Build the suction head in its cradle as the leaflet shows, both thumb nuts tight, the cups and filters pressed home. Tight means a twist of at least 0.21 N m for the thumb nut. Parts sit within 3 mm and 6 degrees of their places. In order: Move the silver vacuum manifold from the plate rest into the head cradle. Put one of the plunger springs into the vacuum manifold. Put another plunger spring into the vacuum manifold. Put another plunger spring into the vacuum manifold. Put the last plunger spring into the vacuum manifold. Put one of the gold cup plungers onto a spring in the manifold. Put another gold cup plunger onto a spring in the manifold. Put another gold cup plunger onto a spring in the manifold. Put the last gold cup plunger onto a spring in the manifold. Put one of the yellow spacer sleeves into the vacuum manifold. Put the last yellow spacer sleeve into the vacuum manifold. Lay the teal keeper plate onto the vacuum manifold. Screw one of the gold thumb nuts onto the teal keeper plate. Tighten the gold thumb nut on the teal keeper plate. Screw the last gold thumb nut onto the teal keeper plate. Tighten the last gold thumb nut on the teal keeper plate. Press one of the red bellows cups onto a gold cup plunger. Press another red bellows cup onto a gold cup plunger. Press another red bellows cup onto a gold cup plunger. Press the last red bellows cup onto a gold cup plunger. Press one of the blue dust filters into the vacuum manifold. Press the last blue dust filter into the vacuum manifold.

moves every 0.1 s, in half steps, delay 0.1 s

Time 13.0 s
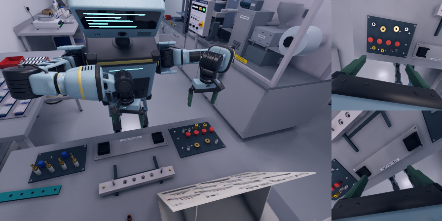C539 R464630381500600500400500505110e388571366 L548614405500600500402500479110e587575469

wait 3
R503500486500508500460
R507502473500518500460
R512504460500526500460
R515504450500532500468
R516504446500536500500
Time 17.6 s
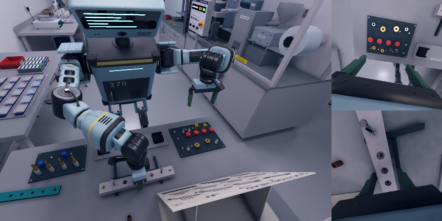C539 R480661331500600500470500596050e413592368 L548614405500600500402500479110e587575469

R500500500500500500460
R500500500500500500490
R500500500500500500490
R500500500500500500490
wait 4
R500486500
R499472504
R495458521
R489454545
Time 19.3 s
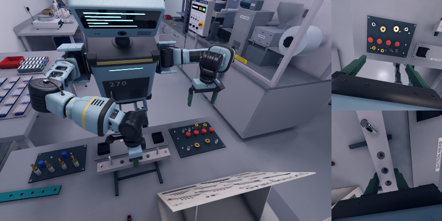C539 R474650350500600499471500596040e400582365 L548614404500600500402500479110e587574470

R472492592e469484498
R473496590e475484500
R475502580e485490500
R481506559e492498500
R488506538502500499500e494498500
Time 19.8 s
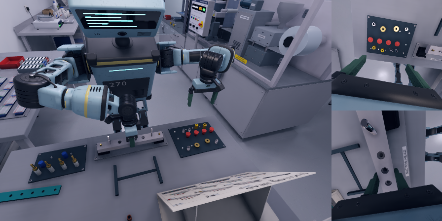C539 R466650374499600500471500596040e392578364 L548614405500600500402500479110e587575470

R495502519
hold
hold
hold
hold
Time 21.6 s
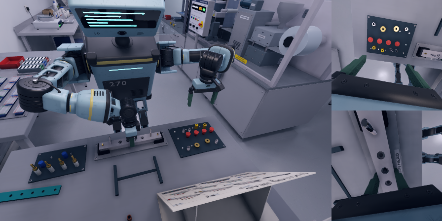C539 R465658379499600500471499596040e393582364 L548614405500600500402500479110e587574470

hold
hold
hold
hold
R498476500500496500540 L500500500500500500460
R494450499500490500540 L500500500500500500460
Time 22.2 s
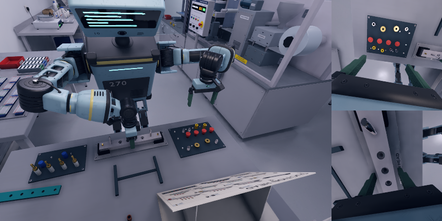C539 R465658379499600501470499595061e393582364 L548615405500600500402500479107e587574470

R477428494500480500540 L500500500500500500460
R455418491500470500528 L500500500500500500460
R433422487500464500500e423458509 L498498500500500500460
R419432485500462500500e409464516 L497500497500498500471
R411442484500462500500e402476520 L494506484500488500500
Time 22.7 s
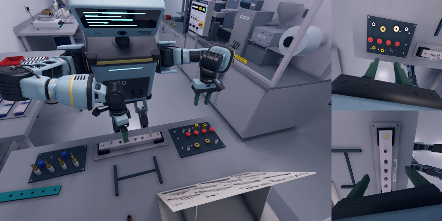C539 R453638376500600500447500585102e380572365 L548614404500600500402500478035e587574470

R408450481502462500500 L488514468500474500500
R402454479501464502500 L480524449498456500500
R400460479500464502500 L475536436500442498500
R400464479500462500500 L474542433500438498500
R398466480500462500500e409508551 L475548436498438500500
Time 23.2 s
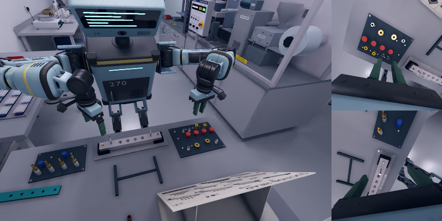C539 R427625371500600500420500561110e353570373 L543621392500600501417501444028e584574459

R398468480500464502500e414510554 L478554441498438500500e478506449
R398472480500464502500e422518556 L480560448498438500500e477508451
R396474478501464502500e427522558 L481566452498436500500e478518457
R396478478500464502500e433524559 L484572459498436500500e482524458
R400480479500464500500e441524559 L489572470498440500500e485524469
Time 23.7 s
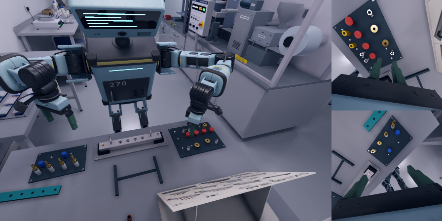C539 R398617365500600500404500529110e329574388 L537638377500600500464500407028e578577444

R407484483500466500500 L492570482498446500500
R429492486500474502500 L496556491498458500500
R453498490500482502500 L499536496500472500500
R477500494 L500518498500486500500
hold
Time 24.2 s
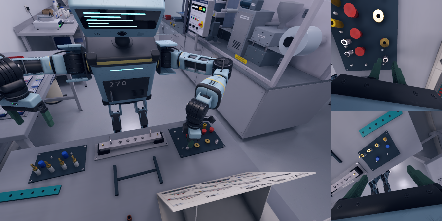C539 R379614361501600500400501505110e317580401 L536652373501600500503500400028e575583438

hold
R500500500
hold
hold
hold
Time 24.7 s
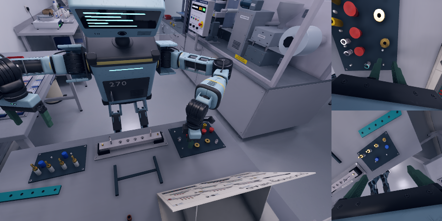C539 R379614361500600500400500505110e316580401 L536652373501600500503500400028e575584438

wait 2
L490500516
L477498533
L467498547
L461498556
L465500547
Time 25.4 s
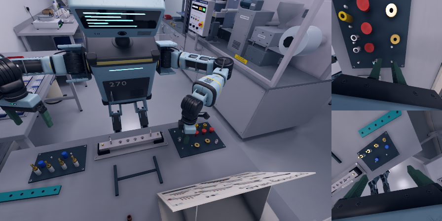C539 R379614361500600500400500505110e316580401 L530652381501600499503499400028e577583440

L478500531500500502500
L488502515
hold
L500500500
hold
hold
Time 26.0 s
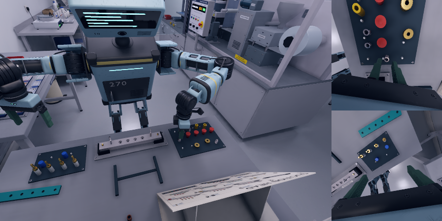C539 R379614361500600500400500505110e317580401 L526652387500600499503499400028e578584443

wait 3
L500518502e499500498
L500536502
L500540500502498500500
L500532500
L500518500500500500500
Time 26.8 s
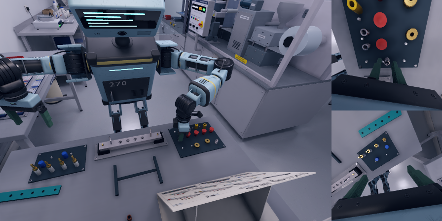C539 R379614361500600500400500505110e316580401 L526658387500600500504500400028e578585442

hold
hold
L500500500500500500472
hold
hold
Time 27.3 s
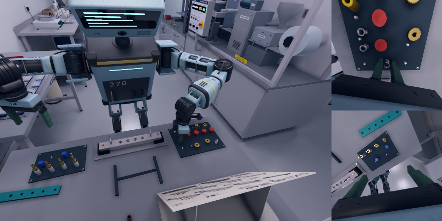C539 R379614361500600500400500505110e316580401 L526661387500600500504500400015e578586441

hold
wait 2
L500480500
L498456500
L482436499
L462426496
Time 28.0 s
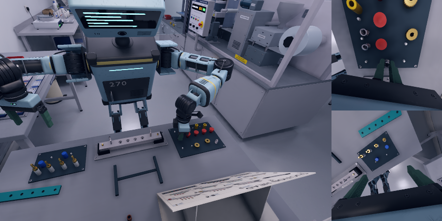C539 R379614361500600500400500505110e316580401 L526656387500600500504500400014e578585442

L442426493e475460469
L428436492e463456458
L420446492
L414452490
L409464491
